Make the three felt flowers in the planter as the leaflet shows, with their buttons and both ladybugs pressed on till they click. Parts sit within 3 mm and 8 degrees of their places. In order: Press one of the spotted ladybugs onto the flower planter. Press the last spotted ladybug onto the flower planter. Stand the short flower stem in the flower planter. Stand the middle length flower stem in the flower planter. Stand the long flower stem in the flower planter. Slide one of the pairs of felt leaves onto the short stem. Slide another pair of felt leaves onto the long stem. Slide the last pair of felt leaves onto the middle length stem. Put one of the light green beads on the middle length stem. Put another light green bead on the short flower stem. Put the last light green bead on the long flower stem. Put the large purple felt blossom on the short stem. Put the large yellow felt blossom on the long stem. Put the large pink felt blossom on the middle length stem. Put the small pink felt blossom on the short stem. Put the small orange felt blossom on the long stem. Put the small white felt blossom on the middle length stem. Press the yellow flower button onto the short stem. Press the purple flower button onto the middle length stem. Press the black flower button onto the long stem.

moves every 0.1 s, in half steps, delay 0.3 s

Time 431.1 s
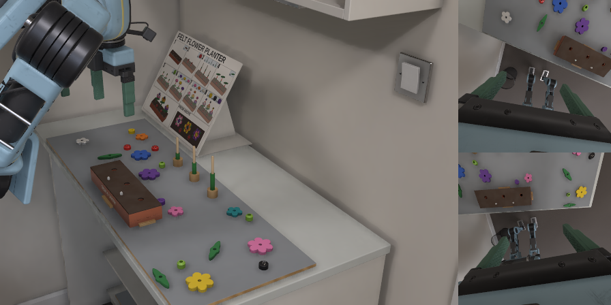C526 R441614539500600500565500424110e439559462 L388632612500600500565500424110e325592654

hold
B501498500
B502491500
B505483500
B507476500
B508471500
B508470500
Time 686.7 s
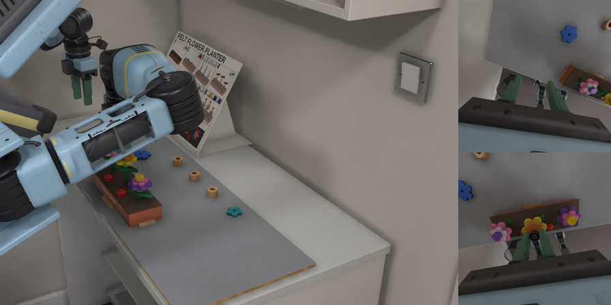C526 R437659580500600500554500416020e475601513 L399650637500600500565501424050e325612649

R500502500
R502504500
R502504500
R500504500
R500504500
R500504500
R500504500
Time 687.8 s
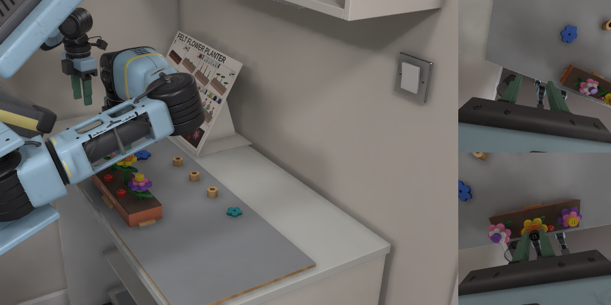C526 R437661580500600500554500416020e476602514 L399650637500600500565501424050e325612649

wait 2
R500502500
R500506500
R500506500
R500508500
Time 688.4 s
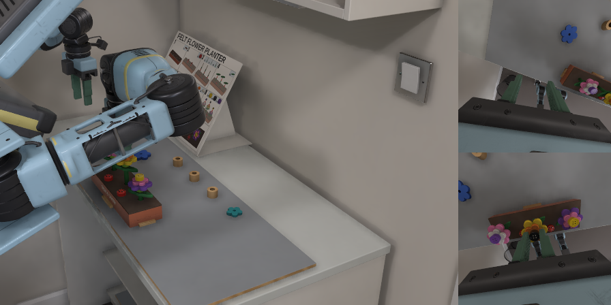C526 R437661580500600500554500416020e476602514 L399650637500600500565501424050e325612649

R500510500
R500512500
R500514500
R500516502
hold
R500518500500500500500
hold
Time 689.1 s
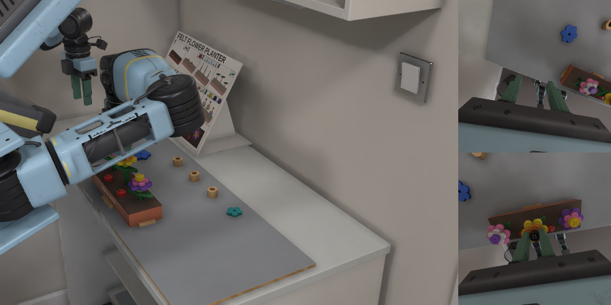C526 R437662580500600500554500416020e476603514 L399650637500600500565501424050e325612649

hold
hold
R502514500
R502508498
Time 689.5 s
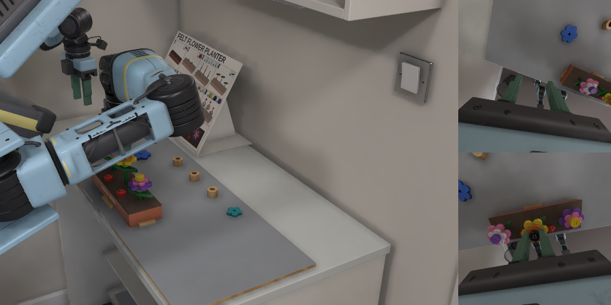C526 R437662580500600501554500416020e476603514 L399650637500600500565501424050e325612649

R502504500
R500500500
R500498500
R500496500
R500494500
R500494500
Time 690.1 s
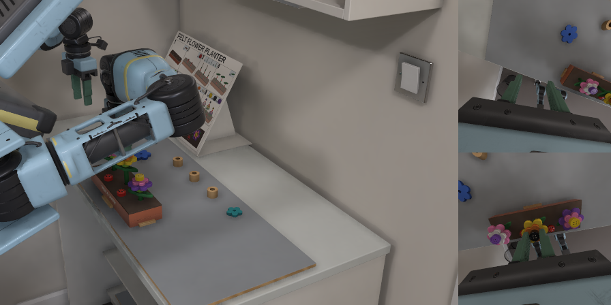C526 R437662580500600500554500416020e476603514 L399650637500600500565501424050e325612649

hold
hold
hold
R500502498
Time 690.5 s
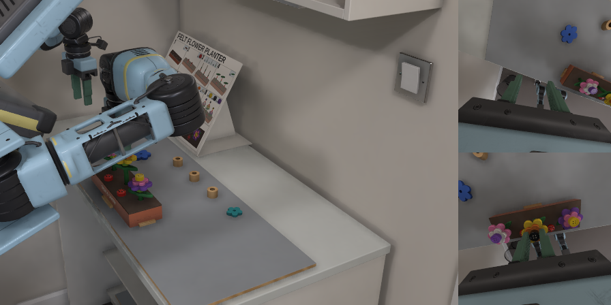C526 R437661580500600500554500416020e476602514 L399650637500600500565501424050e325612649

hold
R500504500
hold
R500504500
hold
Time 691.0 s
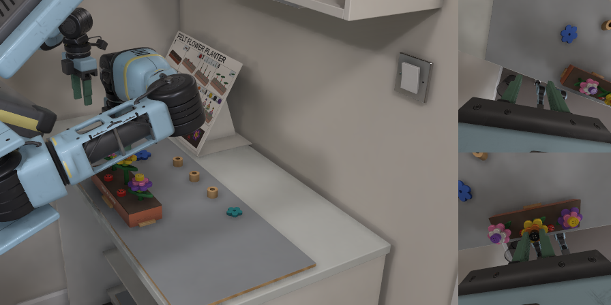C526 R437661580500600500554500416020e476602514 L399650637500600500565501424050e325612649

hold
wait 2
R500500500500500500540
hold
hold
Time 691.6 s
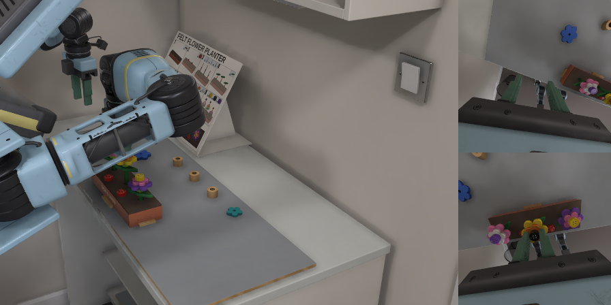C526 R437662580500600500554500416020e476603514 L399650637500600500565501424050e325612649

hold
hold
hold
hold
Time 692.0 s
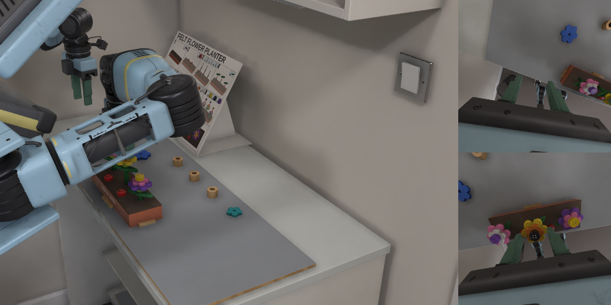C526 R437661580500600500554500416057e476603514 L399650637500600500565501424050e325612649

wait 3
R500488500
R502474500
R502456498
R507444491e496466487
R524448473
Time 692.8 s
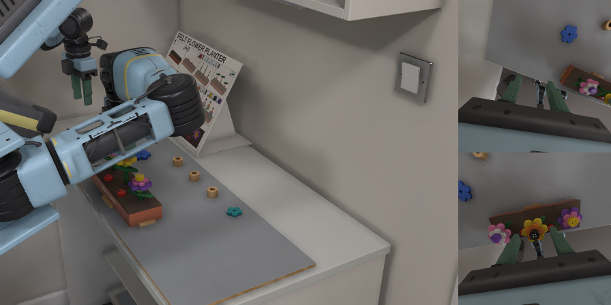C526 R437660580500600500554500416060e476602514 L399650637500600500565501424050e325612649

R543462451
R557480437
R566494432
R566500430
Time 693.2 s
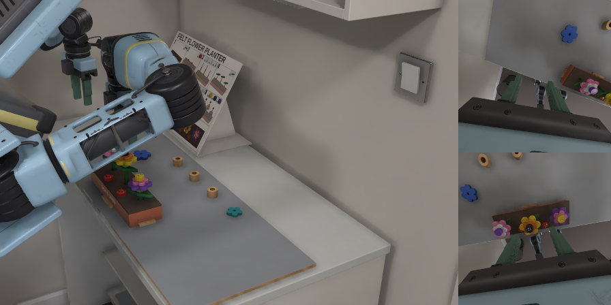C526 R440649576500600500554500416060e476597510 L399650637500600500565501424050e325612649

R564500428e526508415
R564498428
R566498428
R566500430
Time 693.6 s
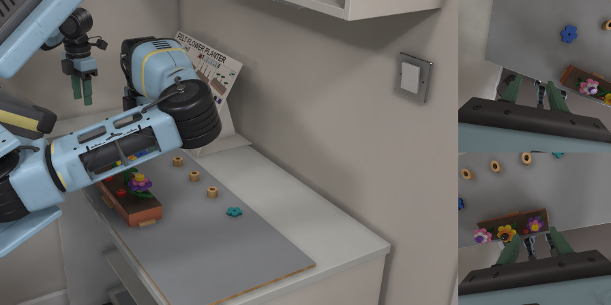C526 R454648561500600501554501416060e484598493 L399650637500600500565501424050e325612649

R564500434e504510424
R552500447
R538498459
R529500468
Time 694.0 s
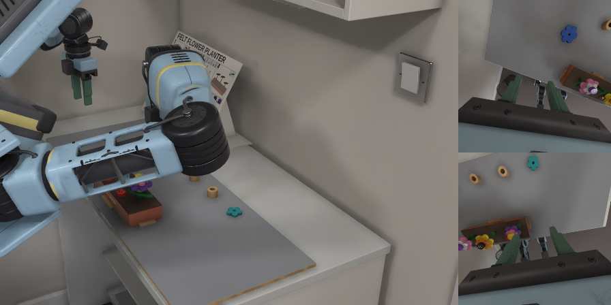C526 R469647546500600501554501416060e487601474 L399650637500600500565501424050e325612649

R522500475
R517500482
R512500486
R510500489
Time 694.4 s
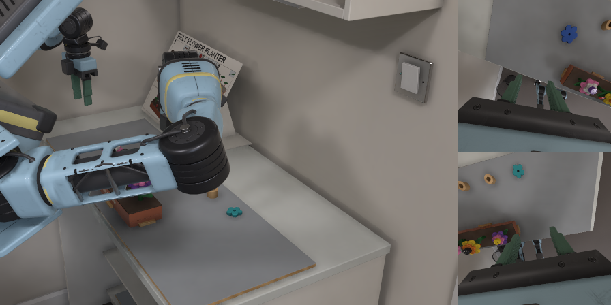C526 R477647537500600501554501416060e488603462 L399650637500600500565501424050e325612649

R507498493
hold
hold
hold
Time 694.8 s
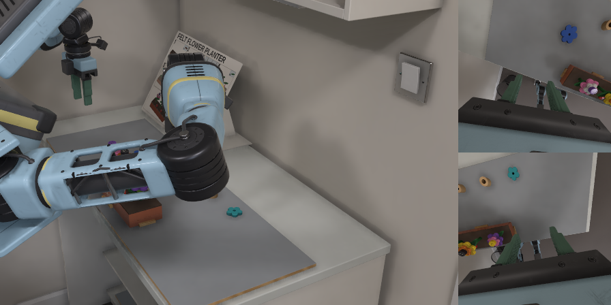C526 R479647534500600500554500416060e487604459 L399650637500600500565501424050e325612649

hold
hold
hold
hold
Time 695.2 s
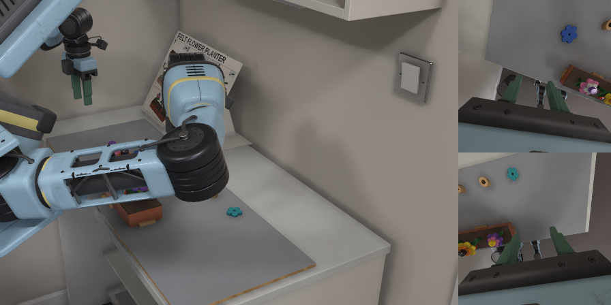C526 R480647534500600500554500416060e487604458 L399650637500600500565501424050e325612649

hold
hold
hold
hold
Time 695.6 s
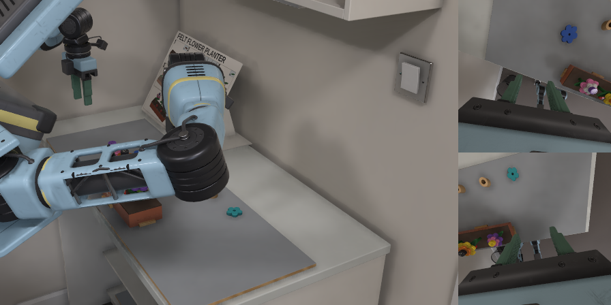C526 R480647534500600500554500416060e487604458 L399650637500600500565501424050e325612649

done
